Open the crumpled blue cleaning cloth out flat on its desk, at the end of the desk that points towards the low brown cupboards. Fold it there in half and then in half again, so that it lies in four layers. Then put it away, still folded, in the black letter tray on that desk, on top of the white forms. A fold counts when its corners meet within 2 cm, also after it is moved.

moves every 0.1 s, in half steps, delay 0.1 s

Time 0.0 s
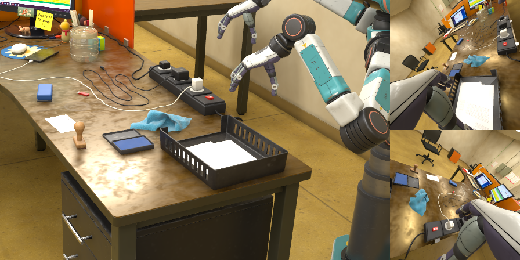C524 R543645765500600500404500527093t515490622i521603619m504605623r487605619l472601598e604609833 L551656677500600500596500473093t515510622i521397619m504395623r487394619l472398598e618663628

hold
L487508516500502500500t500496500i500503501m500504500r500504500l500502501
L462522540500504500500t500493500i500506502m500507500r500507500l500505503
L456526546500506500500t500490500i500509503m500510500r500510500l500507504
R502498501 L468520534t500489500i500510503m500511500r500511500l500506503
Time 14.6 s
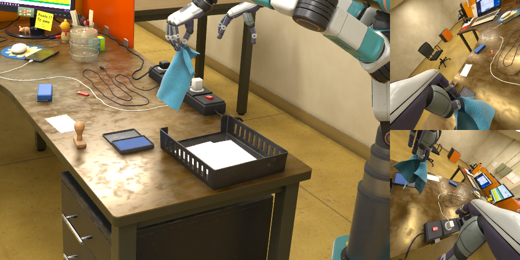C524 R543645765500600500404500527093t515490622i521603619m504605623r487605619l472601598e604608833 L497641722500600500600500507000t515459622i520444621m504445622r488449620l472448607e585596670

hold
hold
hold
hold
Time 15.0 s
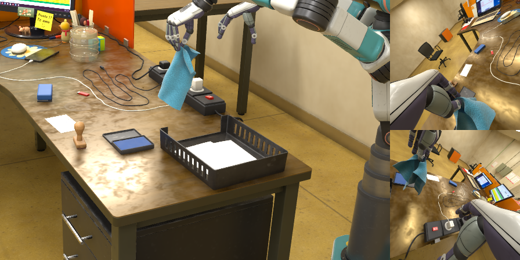C524 R543645765500600500404500527093t515490622i521603619m504605623r487605619l472601598e604608833 L497641722500600500600500507000t515459622i520444621m504445622r488449620l472448607e585596670

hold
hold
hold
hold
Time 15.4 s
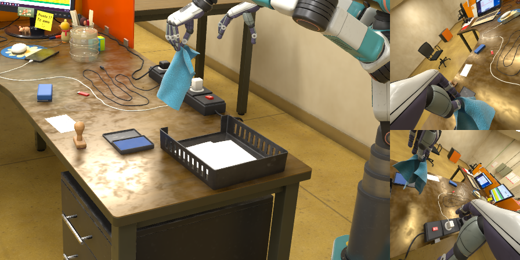C524 R543645765500600500404500527093t515490622i521603619m504605623r487605619l472601598e604608833 L497641722500600500600500507000t515459622i520444621m504445622r488449620l472448607e585596670

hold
L501490462500492500500
L501480425500486500500
L500476407500484500500
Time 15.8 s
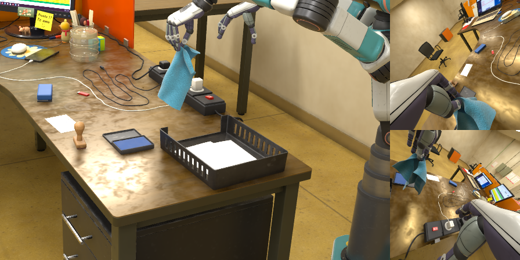C524 R543645766500600500404500527093t515490622i521603619m504605623r487605619l472601598e604608833 L496640719500600500600500510000t515459622i520444621m504445622r488449620l472448607e586596669

L500476412500484500500
L500476415500484500500
L502476413500484500500
L503476411500484500500
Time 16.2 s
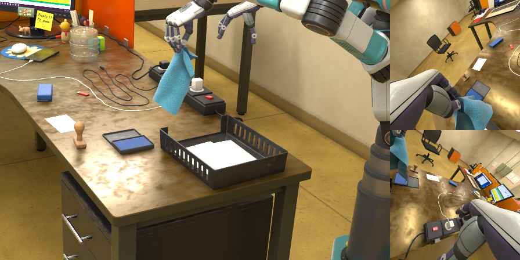C524 R543645765500600500404500527093t515490622i521603619m504605623r487605619l472601598e604608833 L496634697500600500597500523000t515459622i520444621m504445622r488449620l472448607e592597659

L500480412498484499500
L500484412498484499500
L502488413500486500500
L504492410500488500500
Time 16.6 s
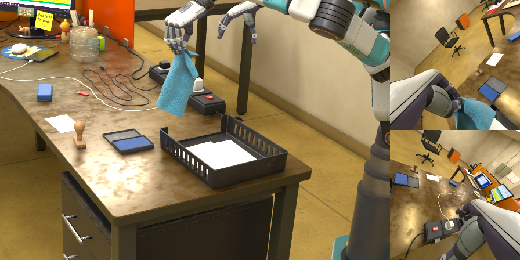C524 R543645765500600500404500527093t515490622i521603619m504605623r487605619l472601598e604608833 L496631680501600500594499533000t515459622i520444621m504445622r488449620l472448607e594598655

L504492410500488500500
L503492411499488502500
L503494411497488501500
L504494410498488499500
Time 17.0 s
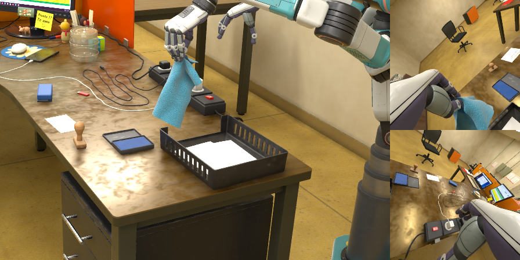C524 R543645765500600500404500527093t515490622i521603619m504605623r487605619l472601598e604608833 L496629660500600500591500542000t515459622i520444621m504445622r488449620l472448607e597600650

L504492417500488500500
L502496449
L501498484
hold
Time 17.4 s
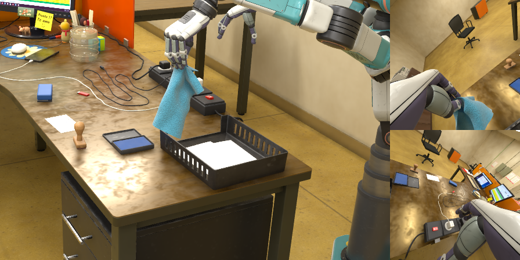C524 R543645765500600500404500527093t515490622i521603619m504605623r487605619l472601598e604608833 L497628643500600500587499549000t515459622i520444621m504445622r488449620l472448607e598602649

hold
hold
hold
hold
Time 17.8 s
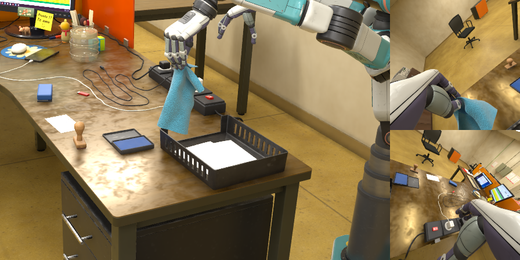C524 R543645765500600500404500527093t515490622i521603619m504605623r487605619l472601598e604608833 L497628643500600500587500549000t515459622i520444621m504445622r488449620l472448607e598602649

L502496501
hold
hold
hold
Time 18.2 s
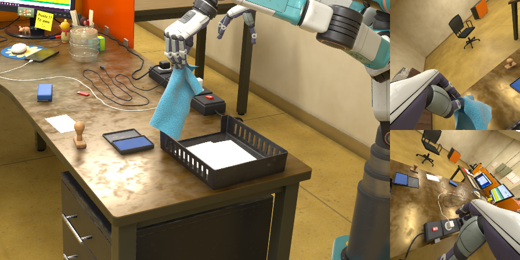C524 R543645765500600500404500527093t515490622i521603619m504605623r487605619l472601598e604608833 L497628643500600500587500549000t515459622i520444621m504445622r488449620l472448607e598602649

hold
R500502500 L500502500
R498516503e496518502 L498516503e496516500
R498532503e490536505 L498534503e494530501
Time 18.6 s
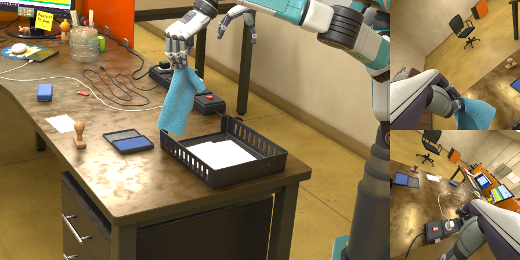C524 R543646765500600500404500527093t515490622i521603619m504605623r487605619l472601598e603610833 L497629643500600500587500549000t515459622i520444621m504445622r488449620l472448607e598603648

R498546503e487550506 L497548501499498497500e494542498
R500552500e484552506 L497552501e497544493
R503550499498500499500e487548506 L500548500e501540491
R501540498e488540504 L503538499e503536492
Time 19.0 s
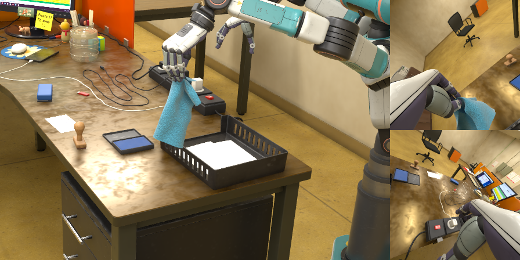C524 R543655766500600500404500527093t515490622i521603619m504605623r487605619l472601598e601618834 L496638644502600500587499549000t515459622i520444621m504445622r488449620l472448607e597610648

R501534498e487536501 L503532499e502536494
R501534498e487538501 L502534497e502538494
R500532500e487538501 L501534498e500538496
R503532499e486538503 L502532501e502538494
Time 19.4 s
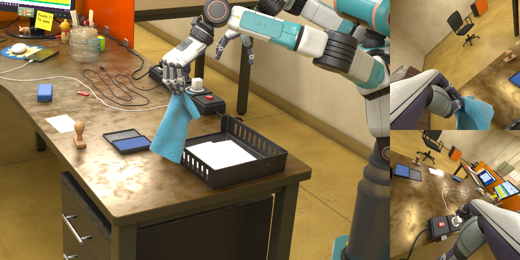C524 R543664765501600499404501527093t515490622i521603619m504605623r487605619l472601598e598627835 L496647643501600500587499549000t515459622i520444621m504445622r488449620l472448607e597619646

R504530500502500501500e489536502 L504528500e504536493
R503520499e490530501 L506518499e505530496
R504506498e493516500 L504506498501500503500e503518499
R506496499 L504496500
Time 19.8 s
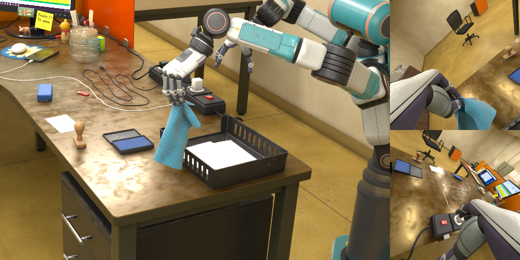C524 R543671765500600500404500527093t515490622i521603619m504605623r487605619l472601598e595635836 L496653643501600500587499549000t515459622i520444621m504445622r488449620l472448607e597626645

L504494500
R500500500
hold
R500500500
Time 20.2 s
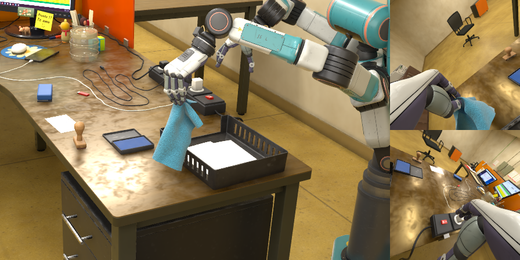C524 R544670765500600500404500527093t515490622i521603619m504605623r487605619l472601598e596635836 L497653643500600500587500549000t515459622i520444621m504445622r488449620l472448607e598627645

hold
R500500500
hold
hold
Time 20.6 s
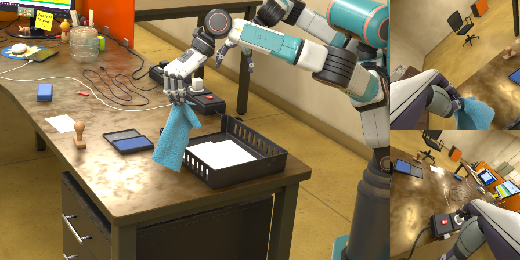C524 R543670765500600500404500527093t515490622i521603619m504605623r487605619l472601598e595635836 L497653643500600500587500549000t515459622i520444621m504445622r488449620l472448607e598627645

hold
hold
hold
hold
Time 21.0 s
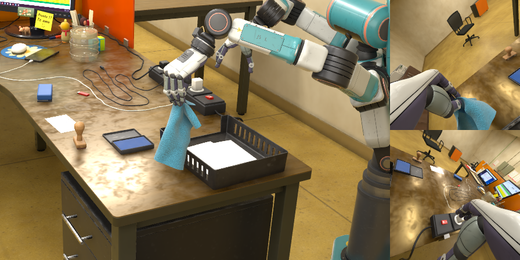C524 R543670765500600500404500527093t515490622i521603619m504605623r487605619l472601598e595635836 L497653643500600500587500549000t515459622i520444621m504445622r488449620l472448607e598627645

hold
hold
hold
hold
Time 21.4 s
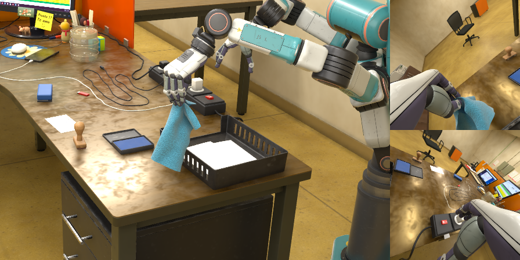C524 R543670765500600500404500527093t515490622i521603619m504605623r487605619l472601598e595635836 L497653643500600500587500549000t515459622i520444621m504445622r488449620l472448607e598627645

hold
hold
L503498499
hold
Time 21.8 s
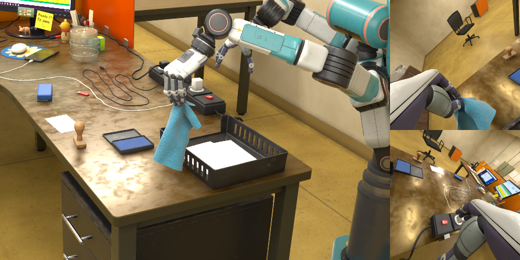C524 R543670765500600500404500527093t515490622i521603619m504605623r487605619l472601598e595635836 L497653643500600500587500550000t515459622i520444621m504445622r488449620l472448607e598627645

hold
hold
L498498503
L498498503
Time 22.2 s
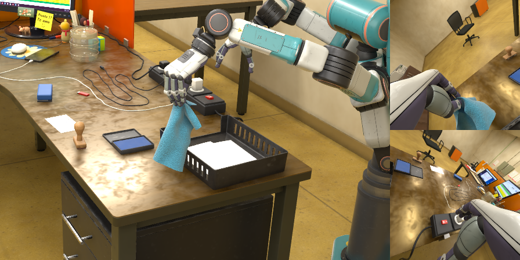C524 R543670765500600500404500527093t515490622i521603619m504605623r487605619l472601598e595635836 L497653643500600500587500549000t515459622i520444621m504445622r488449620l472448607e598627645

hold
hold
L504498498
hold
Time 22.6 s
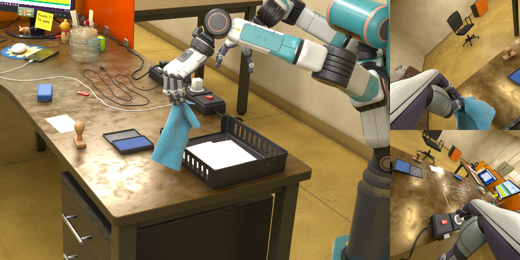C524 R543670765500600500404500527093t515490622i521603619m504605623r487605619l472601598e595635836 L496653643500600500587500549000t515459622i520444621m504445622r488449620l472448607e597627645

hold
hold
hold
hold
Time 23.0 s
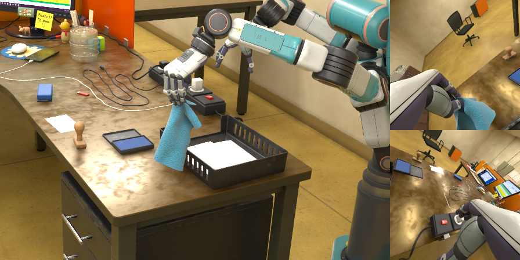C524 R543670765500600500404500527093t515490622i521603619m504605623r487605619l472601598e595635836 L497653643500600500587500549000t515459622i520444621m504445622r488449620l472448607e598627645

hold
L501498498
R500500500
R500500500 L501500498
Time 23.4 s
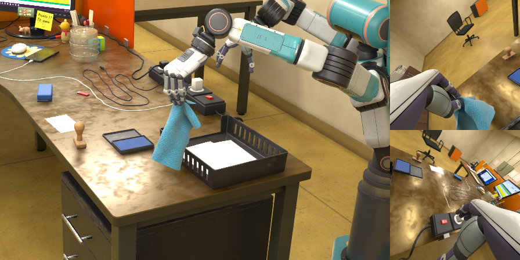C524 R543670765500600500404500527093t515490622i521603619m504605623r487605619l472601598e596635836 L497653643500600500587500549000t515459622i520444621m504445622r488449620l472448607e597627645

R500498500
hold
hold
L502520501
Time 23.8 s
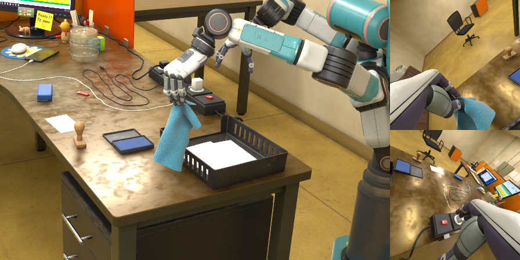C524 R543670765500600500404500527093t515490622i521603619m504605623r487605619l472601598e595635836 L497653643500600500587500549000t515459622i520444621m504445622r488449620l472448607e598627645

L502552501
L498572499
L492576495
L483572489
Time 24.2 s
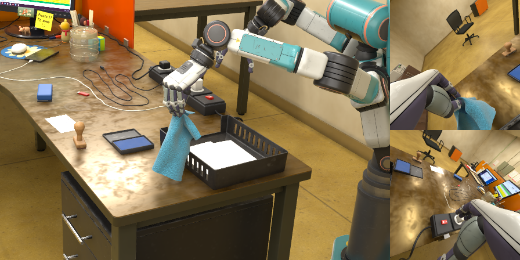C524 R543670765500600500404500527093t515490622i521603619m504605623r487605619l472601598e595635836 L496665643500600500587500549000t515459622i520444621m504445622r488449620l472448607e598633641

L471566482
L465564477
L462562478500502500500
L462560478498502503500
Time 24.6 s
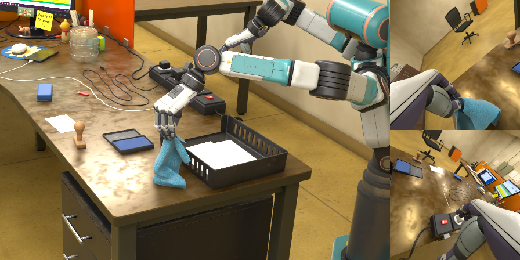C524 R543670765500600500404500527093t515490622i521603619m504605623r487605619l472601598e595635836 L490680639501600500587499549000t515459622i520444621m504445622r488449620l472448607e592637644

L460560477495500508500
L460558477492500516500
L460554474489500521500
L457554475486500525500
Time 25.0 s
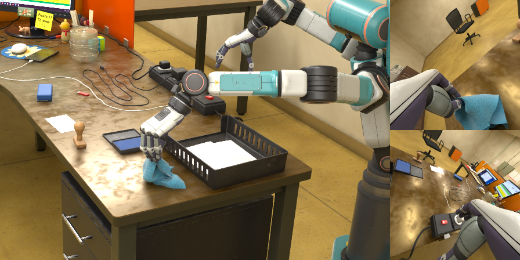C524 R543670765500600500404500527093t515490622i521603619m504605623r487605619l472601598e595635836 L482692634495600497587506549000t515459622i520444621m504445623r488449620l472448607e589640645

L451552476485500526500
L448546474486500525500
L446538470489500521500
L459526476492500516500
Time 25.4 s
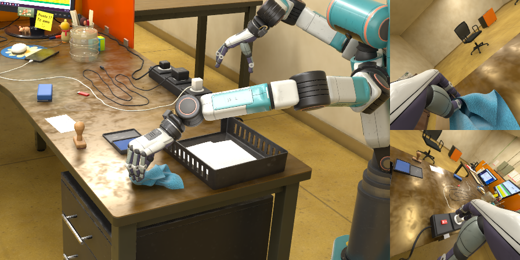C524 R543670766500600500404500527093t515490622i521603619m504605623r487605619l472601598e595635836 L469704627476596486584528547000t515458622i520444621m503445623r488449620l472448607e580648650

hold
L497496498
L502494497
R501500498
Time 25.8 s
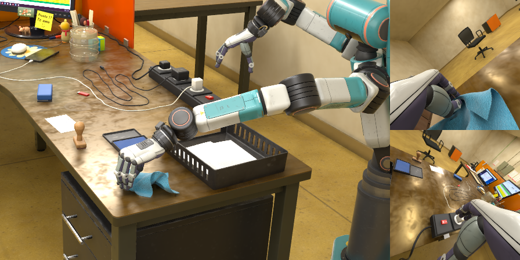C524 R543670765500600500404500527093t515490622i521603619m504605623r487605619l472601598e595635836 L465706625471594484582534546000t515458622i520444621m503445623r488449620l472448607e579649652

hold
hold
L500498500
hold
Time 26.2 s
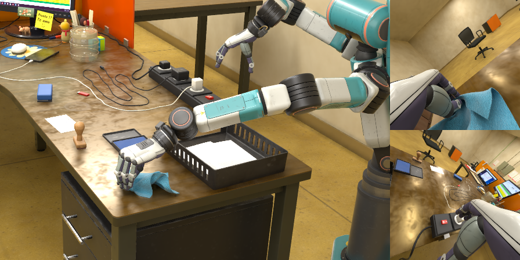C524 R543670765500600500404500527093t515490622i521603619m504605623r487605619l472601598e595635836 L465706625471594483582534546000t515458622i520444621m503445623r488449620l472448607e579649651

L502498501499500502500t502482492m501505498l500499500
L506494502498498503500t501491495i500503499m501500499r500495500l500495501
R500498500 L506494502497498505500t500505499i501495501m500493500r500490500l499489501
L506496502497500505500t499512500i501490502m500490500r500487500l500487501
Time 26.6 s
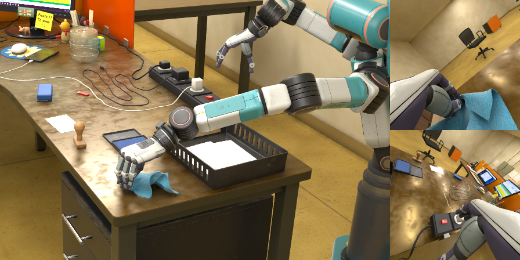C524 R544670765500600500404500527093t515490622i521603619m504605623r487605619l472601598e596635836 L465706625470594483582535546000t516458622i520444621m504444623r488448620l472446607e579649651

L507494504498500506500t499514500i500490501m500490500r500491500l501492500
L505494508497500508500t500510501i500494501m500495500r500493499l501495500
L497496515497500505500t500504500l500496500
L486496522l500497500
